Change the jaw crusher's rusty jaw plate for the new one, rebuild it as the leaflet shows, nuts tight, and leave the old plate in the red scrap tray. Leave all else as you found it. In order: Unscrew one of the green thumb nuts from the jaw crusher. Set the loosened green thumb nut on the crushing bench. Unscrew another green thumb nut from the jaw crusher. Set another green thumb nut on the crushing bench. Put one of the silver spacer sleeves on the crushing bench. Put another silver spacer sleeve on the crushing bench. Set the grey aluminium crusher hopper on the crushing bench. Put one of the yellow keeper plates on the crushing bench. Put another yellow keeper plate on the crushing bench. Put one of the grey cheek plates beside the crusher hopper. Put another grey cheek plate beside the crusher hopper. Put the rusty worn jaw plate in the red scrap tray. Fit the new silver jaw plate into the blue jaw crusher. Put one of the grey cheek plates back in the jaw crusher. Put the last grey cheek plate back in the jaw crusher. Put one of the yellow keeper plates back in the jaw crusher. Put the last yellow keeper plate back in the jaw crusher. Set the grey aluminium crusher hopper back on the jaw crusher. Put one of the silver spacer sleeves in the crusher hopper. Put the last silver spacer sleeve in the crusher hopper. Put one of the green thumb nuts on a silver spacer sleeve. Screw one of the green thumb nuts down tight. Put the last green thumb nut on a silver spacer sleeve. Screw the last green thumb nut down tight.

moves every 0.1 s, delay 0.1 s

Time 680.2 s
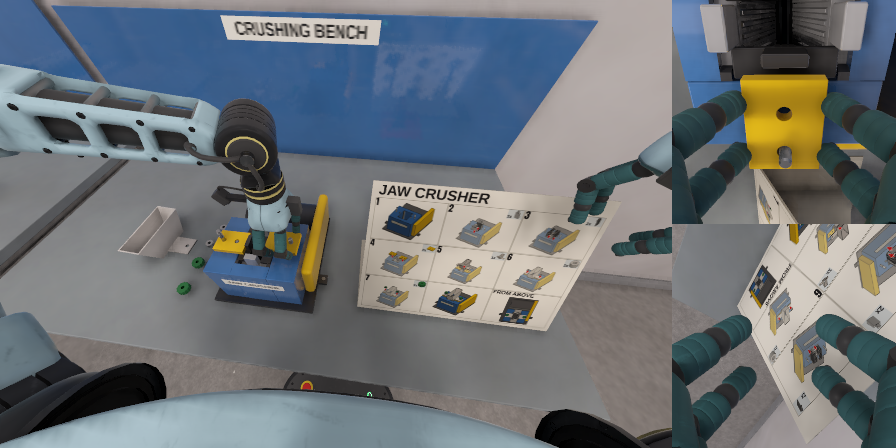C552 R589556294501600500459500591037t519474631i519526631m481526631r481474631e626536237 L474591312500600500515500599043t518529630i519471631m481471630r481529631e403518291

L500500499
hold
L499502499
L499503499
L499504499
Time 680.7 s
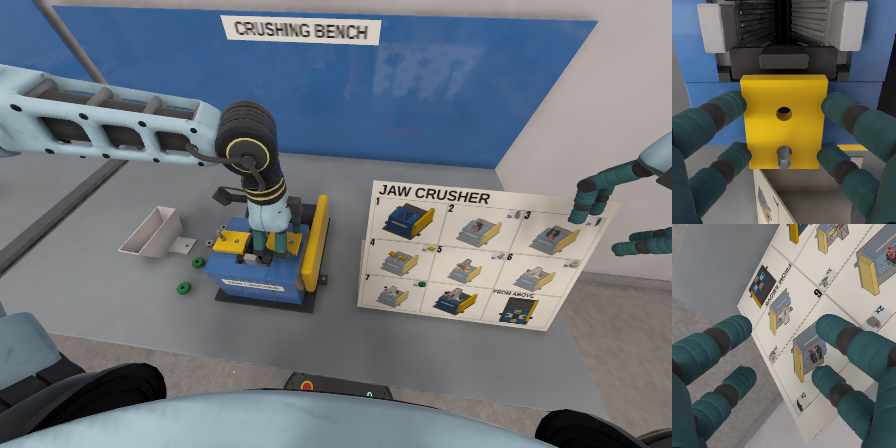C552 R589556294501600500459500591037t519474631i519526631m481526631r481474631e626536237 L474592312500600500515500599043t518529630i519471631m481471630r481529631e403518291

L500504499
L500504499
L499504499
L499504499
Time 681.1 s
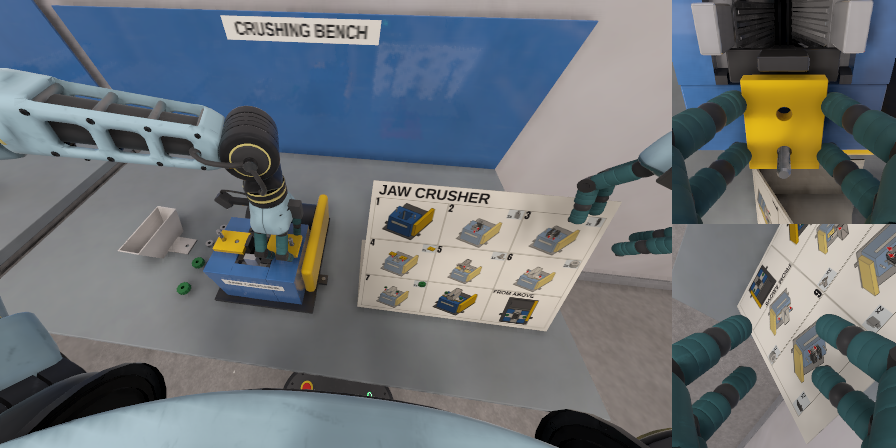C552 R589556294501600500459500591037t519474631i519526631m481526631r481474631e626536237 L475593312500600500515500599043t518529630i519471631m481471630r481529631e404518292

L499503499
L499503499
L499502498
L499502498
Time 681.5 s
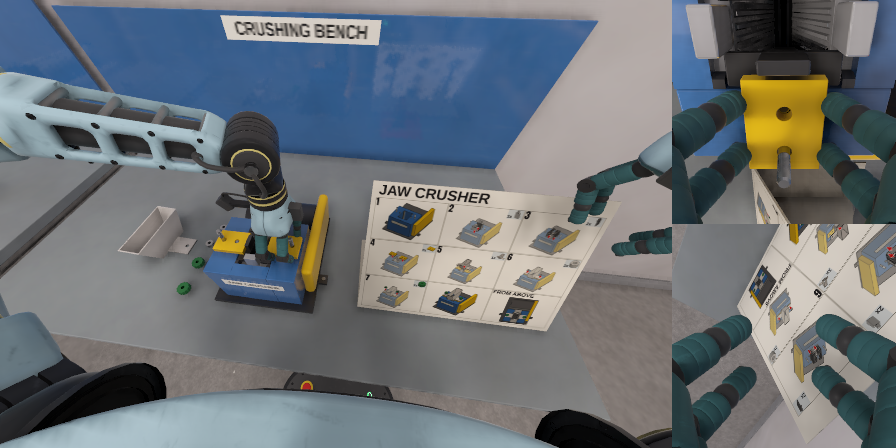C552 R589556294501600500459500591037t519474631i519526631m481526631r481474631e626536237 L474595312500600500515500599043t518529630i519471631m481471630r481529631e404519292

L499502498
L499503499
L499503499
L500503499
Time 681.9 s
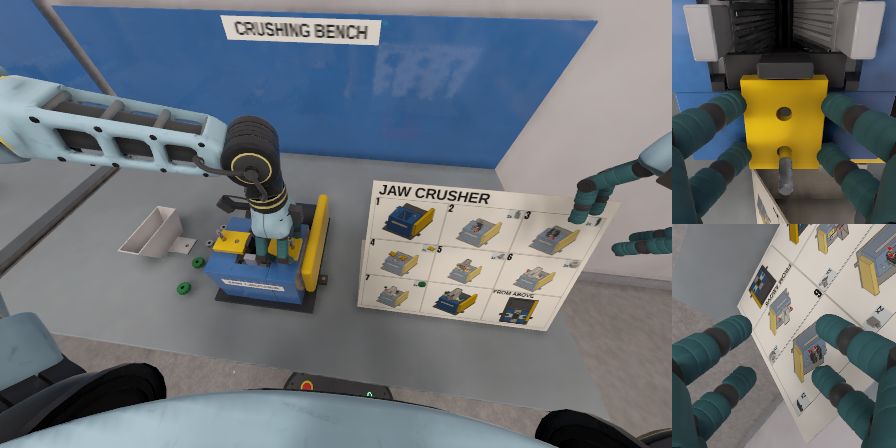C552 R589556294501600500459500591037t519474631i519526631m481526631r481474631e626536237 L474596312500600500515500599043t518529630i519471631m481471630r481529631e404519292

L500503499
hold
L499499499
hold
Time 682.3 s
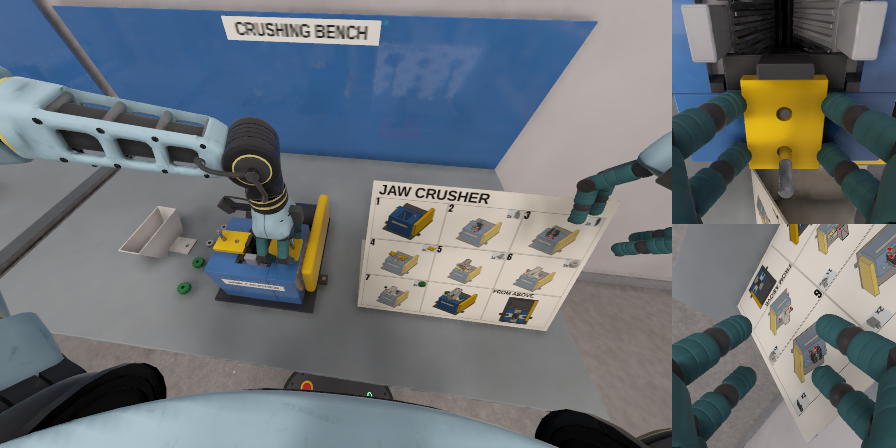C552 R589556294501600500459500591037t519474631i519526631m481526631r481474631e626536238 L474596312500600500515500599043t518529630i519471630m481471630r481529631e404519293

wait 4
L500500499t500494499i500511498m500512497r500488497
Lt500499500i500501500m500501500r500499500
Lt500502500i500498500m500498500r500502500
Lt500504500i500496500m500496500r500504500
L499499499t500506500i500495500m500494500r500505500
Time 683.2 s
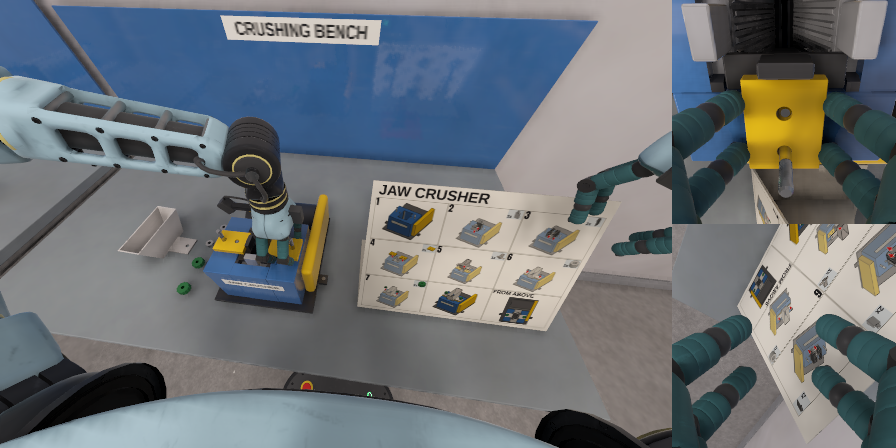C552 R589556294501600500459500591037t519474631i519526631m481526631r481474631e626536237 L474596312500600500515500599046t518531630i519469631m481469631r481531631e404519292

Li500495500m500494500r500506500
Lm500496500
Lr500502500
hold
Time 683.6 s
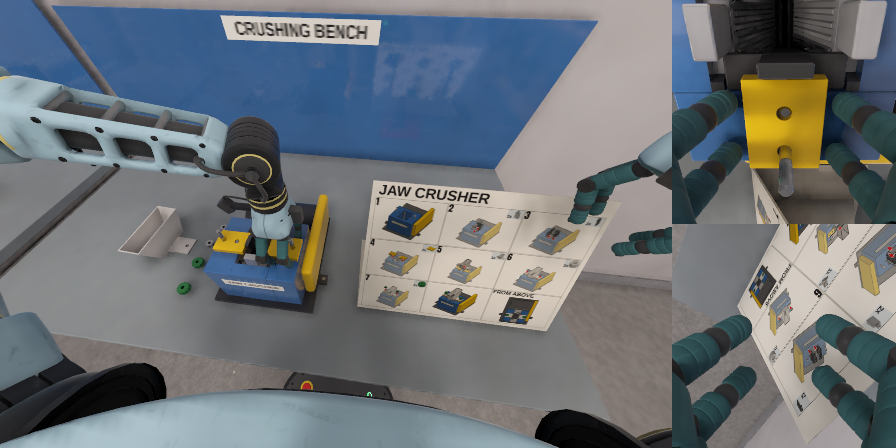C552 R589556294501600500459500591037t519474631i519526631m481526631r481474631e626536237 L474596312500600500515500599057t518536630i519464631m481464631r481537631e404519292

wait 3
L500493498t500508500i500492500m500492500r500507500
L500485498t500508501
L501473498
L500466499500501500500
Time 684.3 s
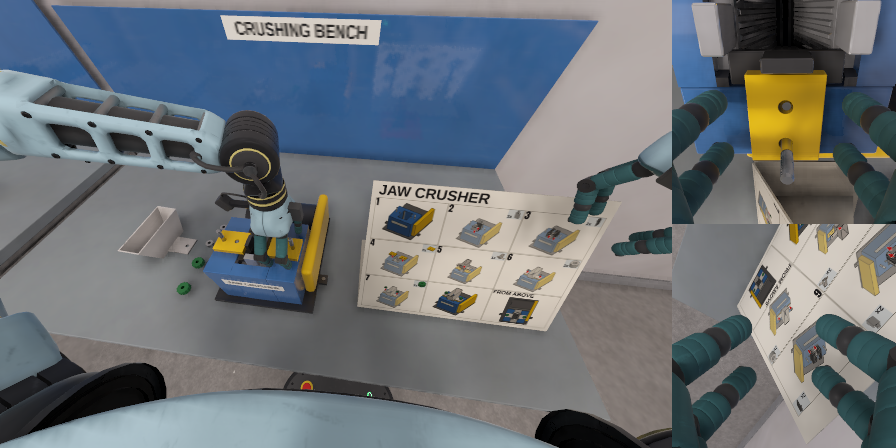C552 R589556294501600500459500591037t519474631i519526631m481526631r481474631e626536237 L475592312500600500515500599071t518544631i519457631m481457631r481542631e404517291

L491465501500504500500
L479470504500509500500e482503486
L467480508500514500500
L458489511500518500500
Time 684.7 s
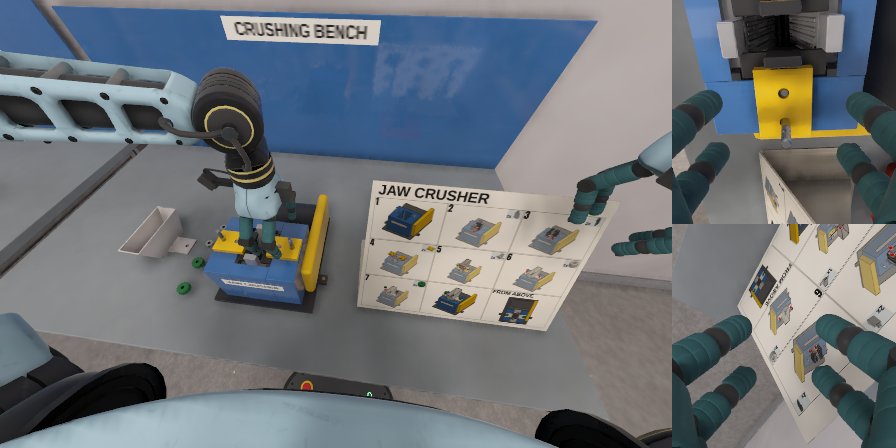C552 R589556294501600500459500591037t519474631i519526631m481526631r481474631e626536238 L469582313500600501524499597072t518544631i519456631m481456631r481543631e398517286

L453494512500520501500
L452496512500521501500
L452497512500521501500
L452497512500521501500e476524479
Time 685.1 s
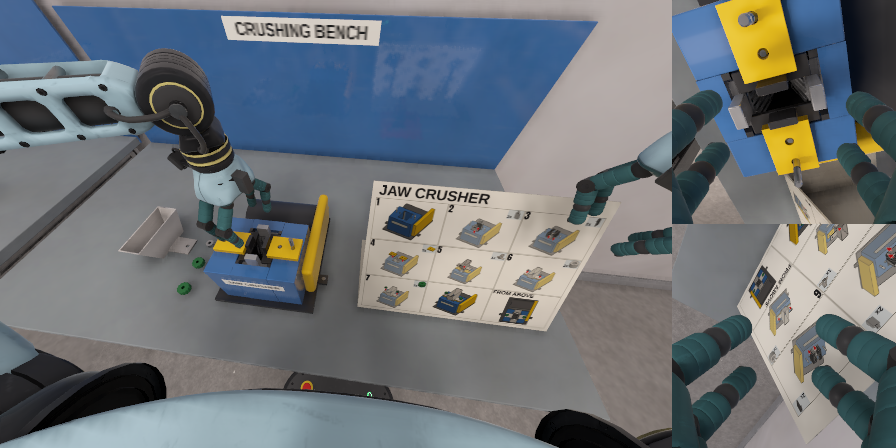C552 R589556294501600500459500591037t519474631i519526631m481526631r481474631e626536237 L454580318501600501545499589072t518544631i519456631m481456631r481543631e388524279

L451498511500520501500
L451498510500520501500
L451500511500521501500
L451502512500521501500
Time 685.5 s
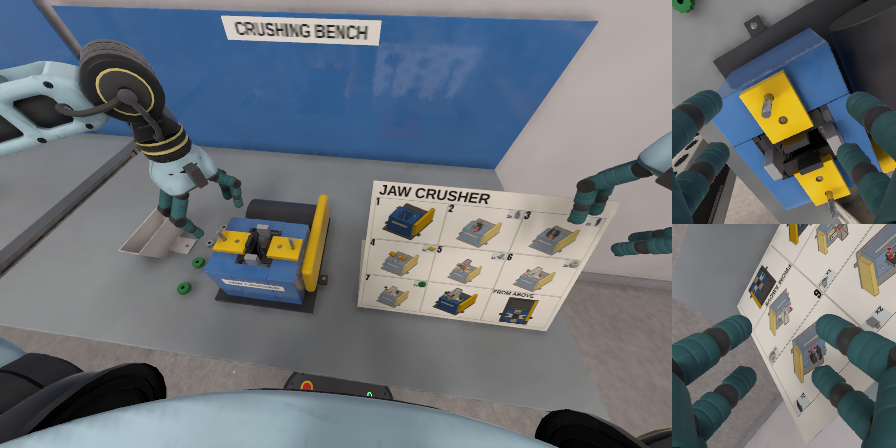C552 R589556294501600500459500591037t519474631i519526631m481526631r481474631e626536237 L438579322501600500565499576072t518544631i519456631m481456631r481543631e381532271

L452505514500521501500
L454507513500521501500
L458508513500521501500
L460510512501521501500
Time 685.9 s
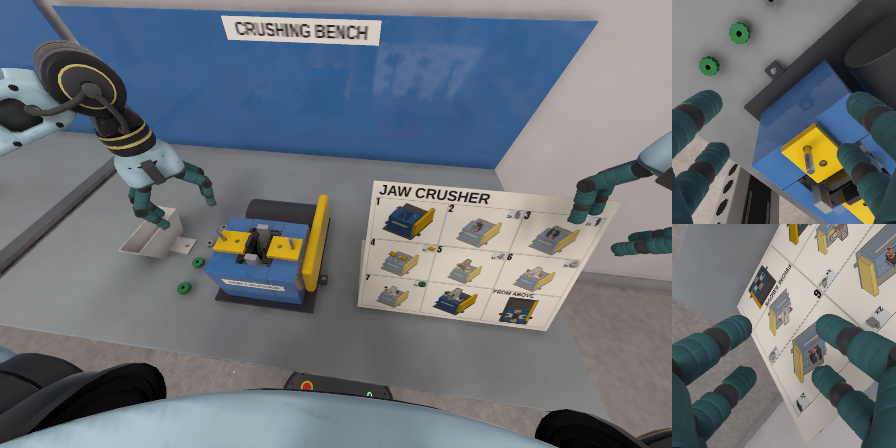C552 R589556294501600500459500591037t519474631i519526631m481526631r481474631e626536238 L423581327501600500582499558072t518544631i519456631m481456631r481543631e378537266

L461512511501521501500
L461513510501520501500
L461514510501520501500
L461515509500521501500
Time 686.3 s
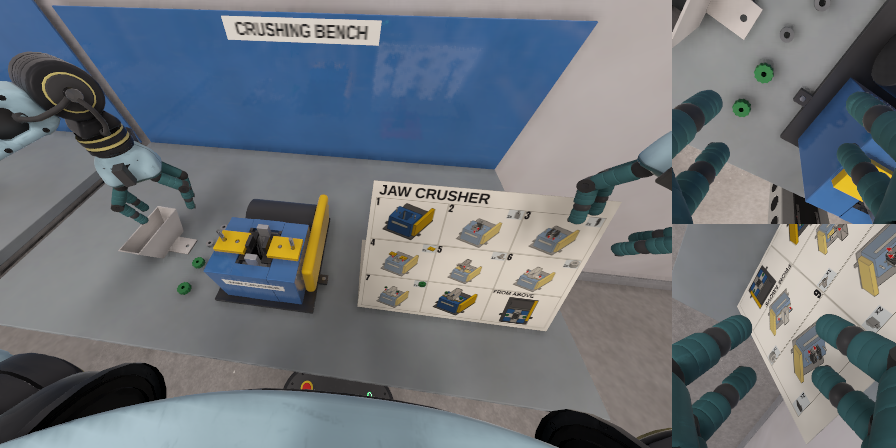C552 R589556294501600500459500591037t519474631i519526631m481526631r481474631e626536238 L410585331501600500593499537072t518544631i519456631m481456631r481543631e376541263

L461515509500521501500
L461514508501521501500
L461514510501521501500
L460515511501521501500
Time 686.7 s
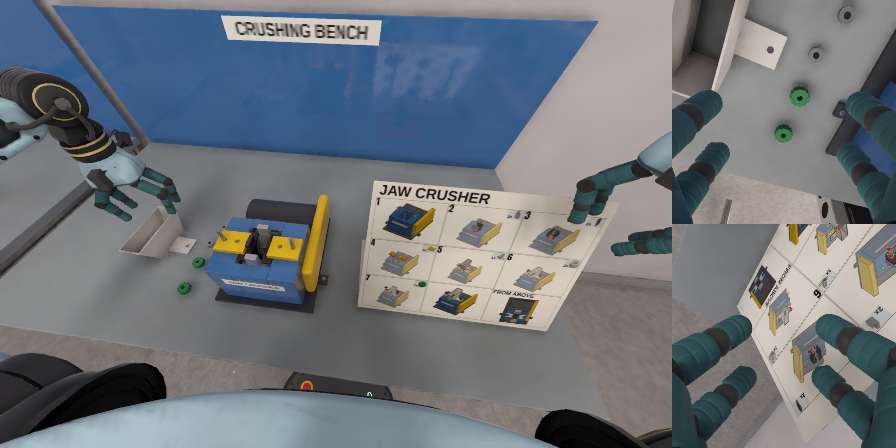C552 R589556294501600500459500591037t519474631i519526631m481526631r481474631e626536238 L397590334501600500599499514072t518544631i519456631m481456631r481543631e376543262

L463518512501521501500
L466522510501520501500
L470529508501516501500
L472534505501512501500
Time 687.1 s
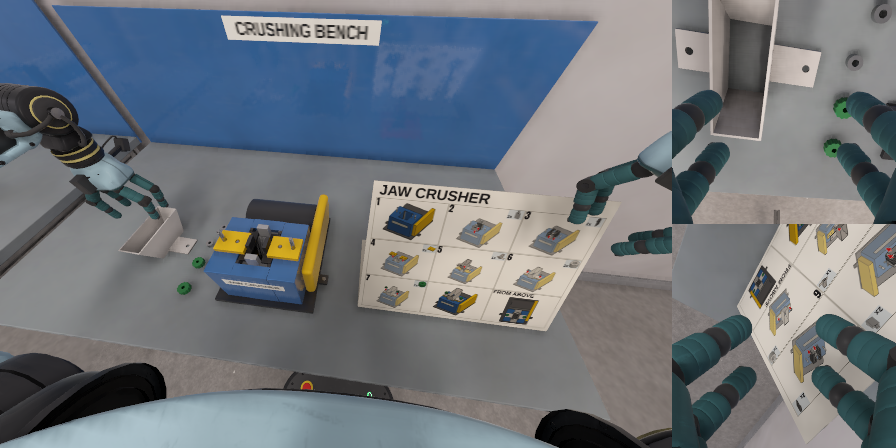C552 R589556294501600500459500591037t519474631i519526631m481526631r481474631e626536237 L386597338502600500600498491072t518544631i519456631m481456631r481543631e376544262

L477538503500509501500
L482537502500507501500
L487530502
L490521501501503501500e502497504
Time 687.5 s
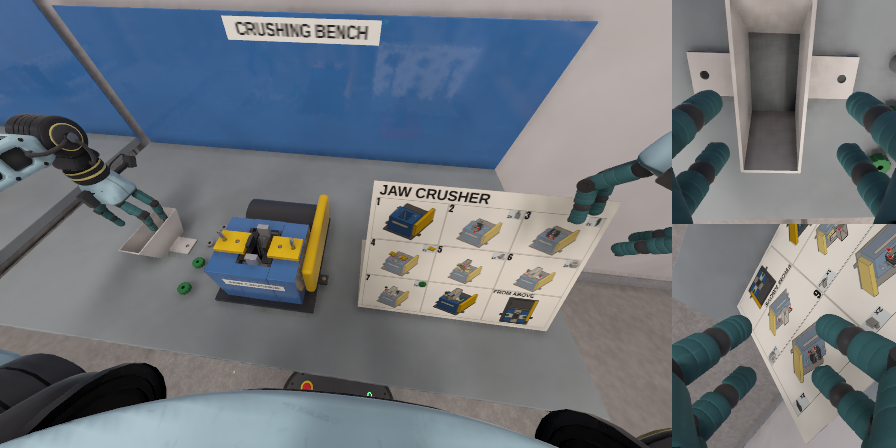C552 R589556294501600500459500591037t519474631i519526631m481526631r481474631e626536237 L379609340501600499598499482072t518544631i519456631m481456631r481543631e376544264

L494511501
hold
hold
hold
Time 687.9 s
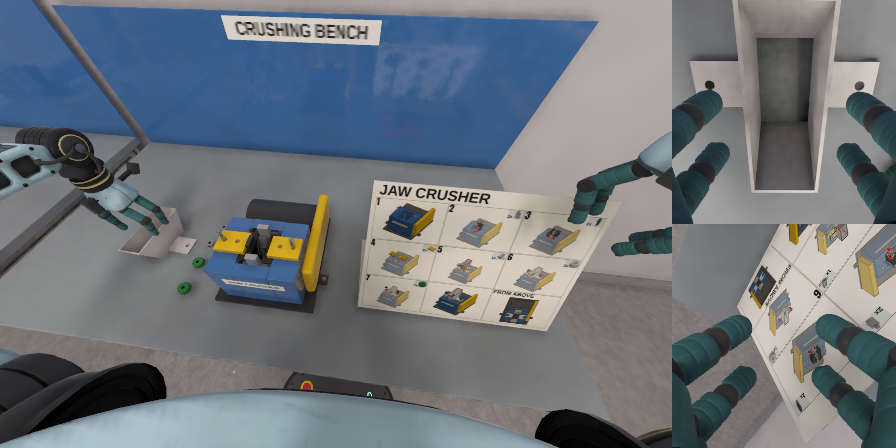C552 R589556294501600500459500591037t519474631i519526631m481526631r481474631e626536238 L377612340500600500598500481072t518544631i519456631m481456631r481543631e377543265

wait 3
L501499499
hold
hold
L501500499
L501502499
L502505499
L501508499
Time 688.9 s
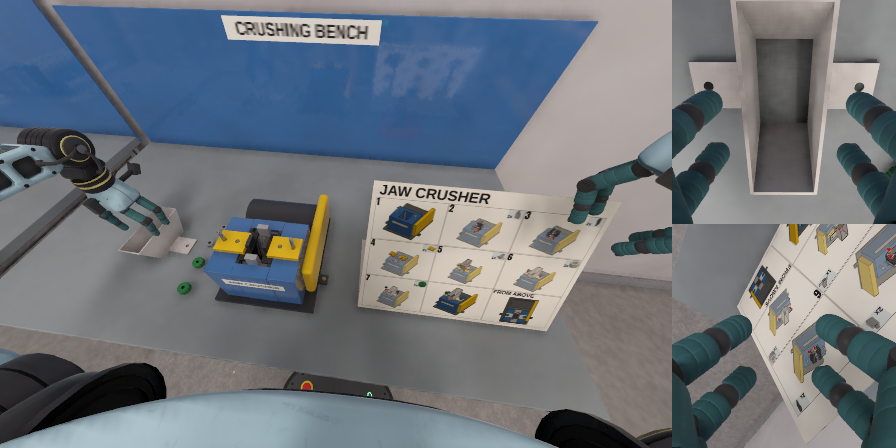C552 R589556294501600500459500591037t519474631i519526631m481526631r481474631e626536238 L378613340500600500598500481072t518544631i519456631m481456631r481543631e377543265

L501510499
L500511499
L500512499
L500513498
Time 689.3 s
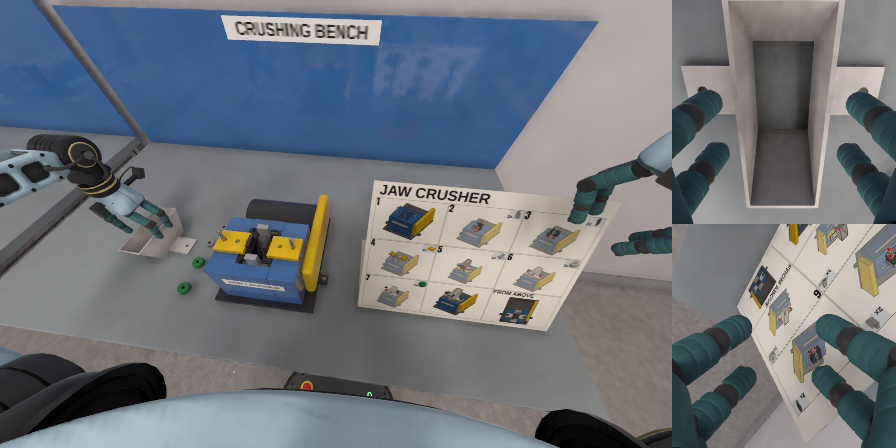C552 R589556294501600500459500591037t519474631i519526631m481526631r481474631e626536238 L378616340500600500598499481072t518544631i519456631m481456631r481543631e377543266

L500512499e502496504
L500509499
L500506499
L501504499
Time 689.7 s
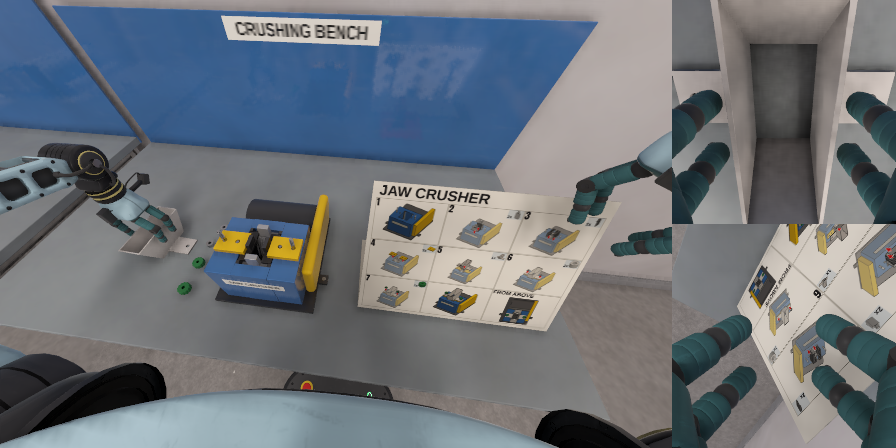C552 R589556294501600500459500591037t519474631i519526631m481526631r481474631e626536237 L378620340500600500598500481072t518544631i519456631m481456631r481543631e377543267

hold
L500501499
L500500499
hold
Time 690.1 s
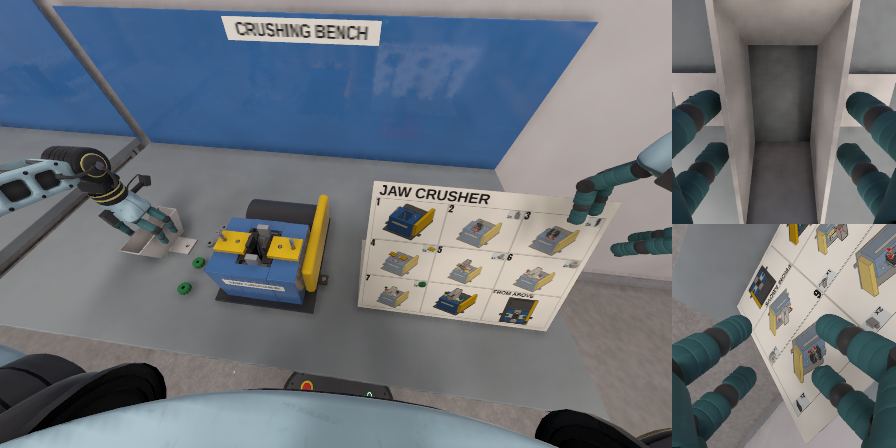C552 R589556294501600500459500591037t519474631i519526631m481526631r481474631e626536237 L378621340500600500598500481072t518544631i519456631m481456631r481543631e377543267

hold
Lt501489500i500513501m500513501r500488501
hold
Lt500489499i500511500m500511500r500489500
Lt500497499i500507499m500507499r500493499
Lt500489498i500519496m500519496r500481496
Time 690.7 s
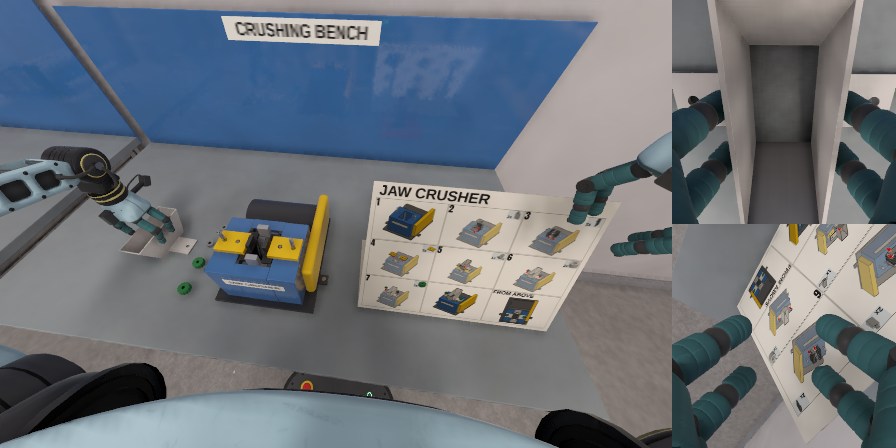C552 R589556294501600500459501591037t519474631i519526631m481526631r481474631e626536237 L378621340500600500598500481053t519535631i519466631m481466631r481535631e377543267

Lt500481496i500531491m500531491r500469491
Lt500480495i500533490m500533490r500467490
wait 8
L501498499
hold
hold
L500492499
L500484499
L500474499
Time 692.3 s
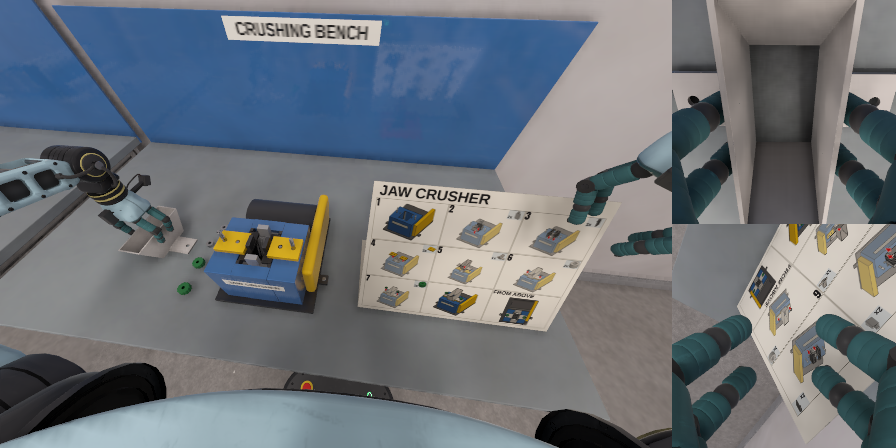C552 R589556294501600500459501591037t519474631i519526631m481526631r481474631e626536237 L378620340500600500598500481052t519534630i519466631m481466631r481534631e377543266

L501467499
L502460498
L504456496
L507454495
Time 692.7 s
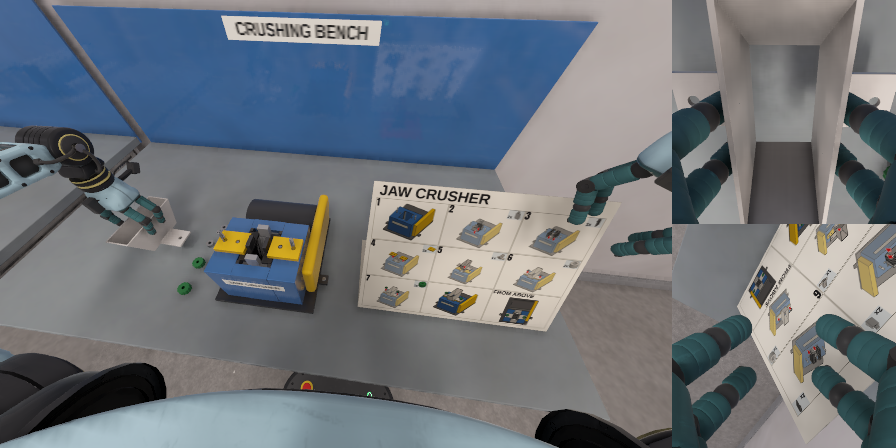C552 R589556294501600500459501591037t519474631i519526631m481526631r481474631e626536237 L378608340500600500598500481052t519534630i519466631m481466631r481534631e376543263

L511455493500499500500
L513456493500498500500
L515457492499498500500
L517457492499498500500
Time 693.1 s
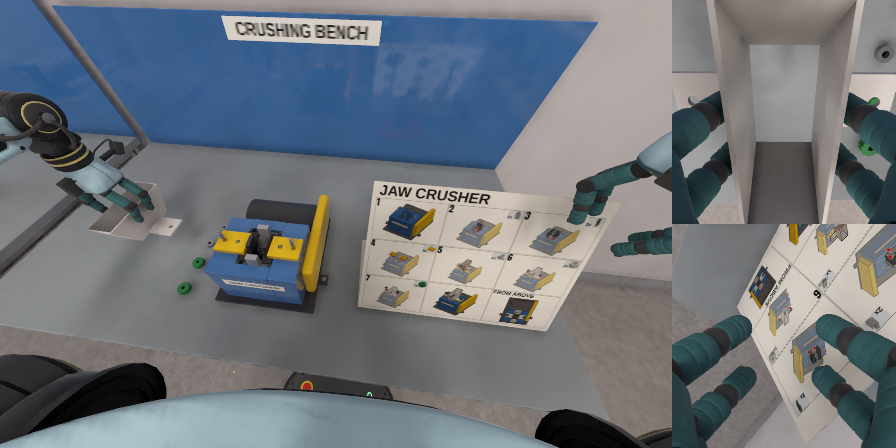C552 R589556294501600500459501591037t519474631i519526631m481526631r481474631e626536237 L382593338501600501598500482052t519534630i519466631m481466631r481534631e376542261

L519457491499498500500
L520457491
L522458490500498500500
L526463489
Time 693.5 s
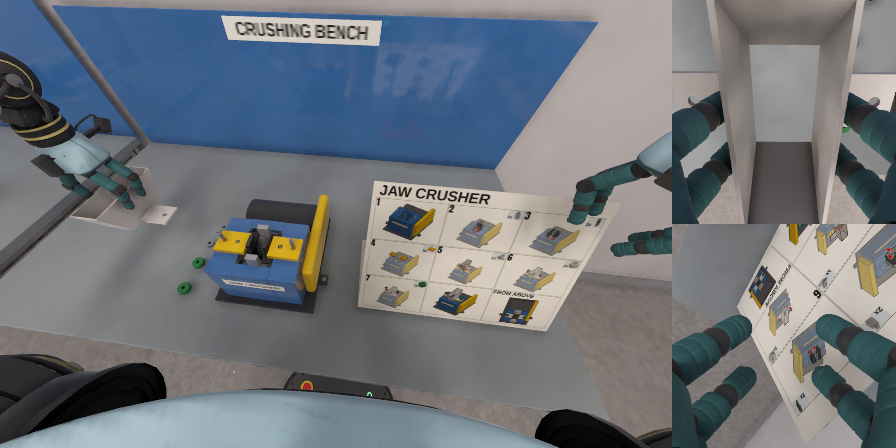C552 R589556294501600500459501591037t519474631i519526631m481526631r481474631e626536237 L388580335500600501599500484052t519534630i519466631m481466631r481534631e376539261

L531469487499498500500
L536475487
L540481487e503492504
L544488486
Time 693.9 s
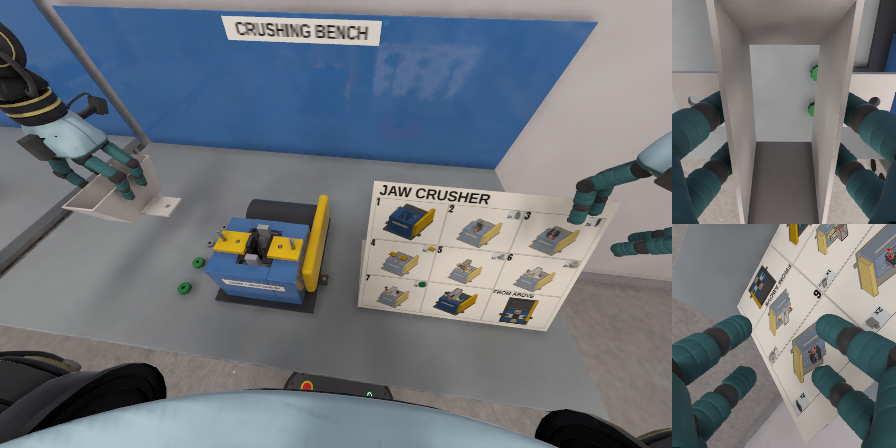C552 R589556294501600500459501591037t519474631i519526631m481526631r481474631e626536237 L399571332500600500599500486052t519534630i519466631m481466631r481534631e377536261

L547493486
L547496485
L546498485
L545499486
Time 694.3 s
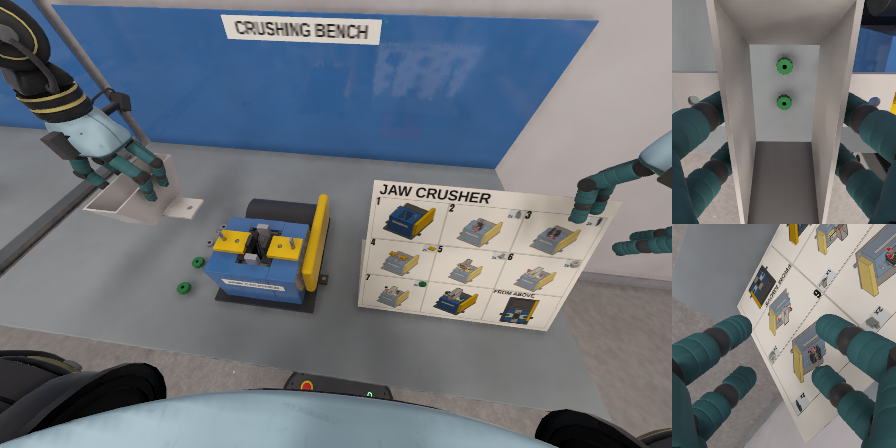C552 R589556294501600500459501591037t519474631i519526631m481526631r481474631e626536238 L414569327500600500599500486052t519534630i519466631m481466631r481534631e378533263

L544499487
L544499487
L544498487
L544497486
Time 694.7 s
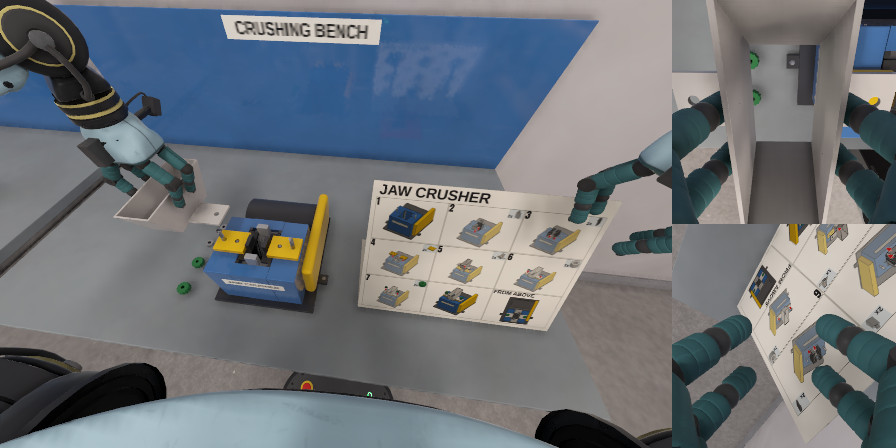C552 R589556294501600500459501591037t519474631i519526631m481526631r481474631e626536238 L429569323500600500599500486052t519534630i519466631m481466631r481534631e381527265

L544497486500500499500
L545497486e515479514
L545498487
L544499488
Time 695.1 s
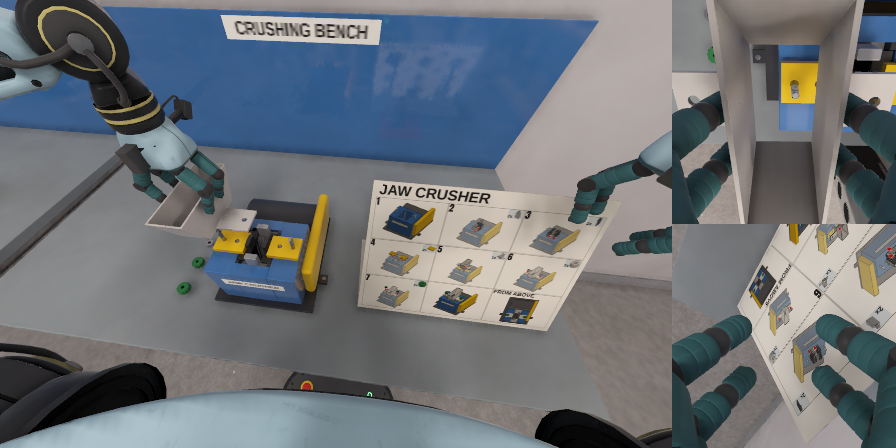C552 R589556294501600500459501591037t519474631i519526631m481526631r481474631e626536238 L443568319499600500599501486052t519534630i519466631m481466631r481534631e385519270

L543502489
L539506491
L533511493
L524512494
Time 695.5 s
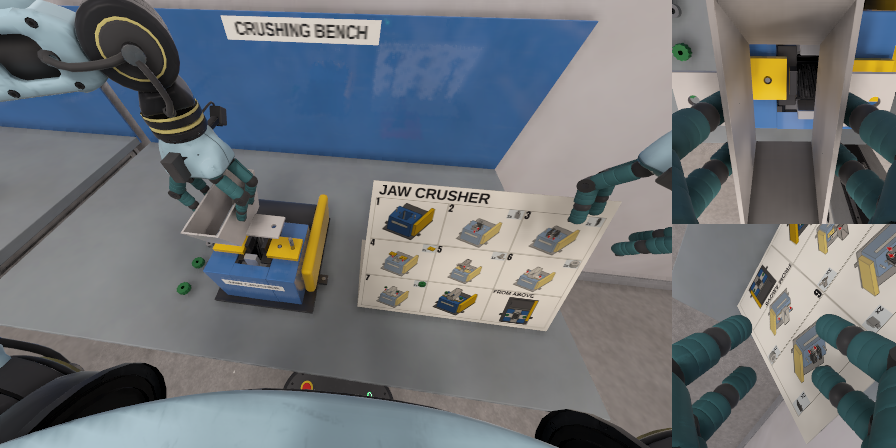C552 R589556294501600500459501591037t519474631i519526631m481526631r481474631e626536238 L456570316499600500599501486052t519534630i519466631m481466631r481534631e392512274

L516511495
L508507496
hold
hold
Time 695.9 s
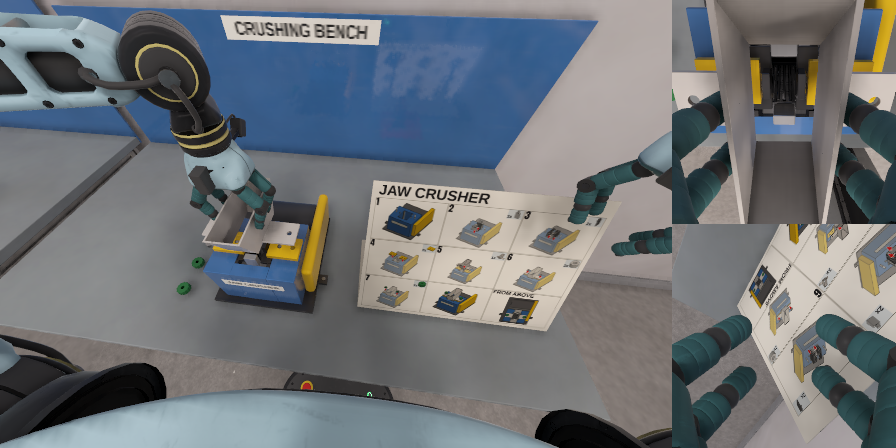C552 R589556294501600500459500591037t519474631i519526631m481526631r481474631e626536237 L460573315500600500599500486052t519534630i519466631m481466631r481534631e395511276

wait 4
L499500499
hold
hold
hold
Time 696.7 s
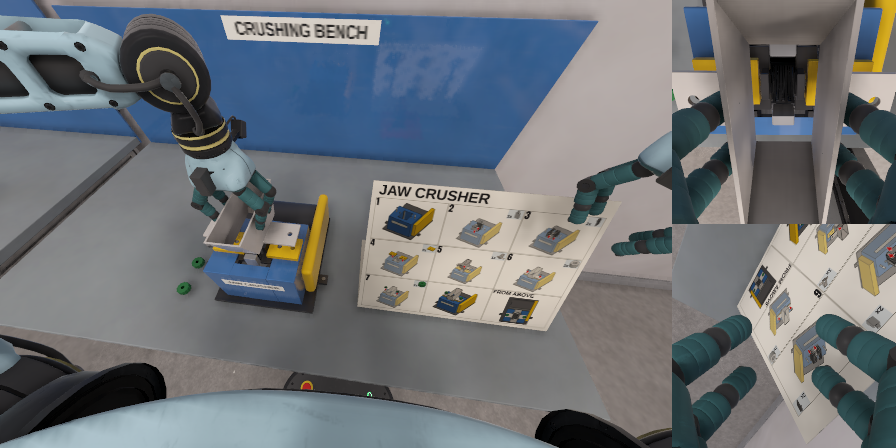C552 R589556294501600500459500591037t519474631i519526631m481526631r481474631e626536237 L460573315500600500599500486052t519534630i519466631m481466631r481534631e394511276

L499501499
L499502499
L499503498
L499503497
hold
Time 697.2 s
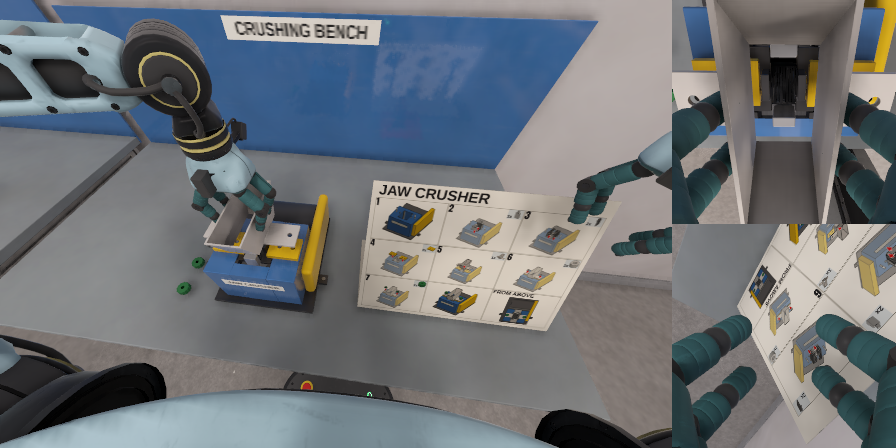C552 R589556294501600500459500591037t519474631i519526631m481526631r481474631e626536237 L460574315500600500599500486052t519534630i519466631m481466631r481534631e394512276

hold
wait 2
L499500499
L499501499
L500502499
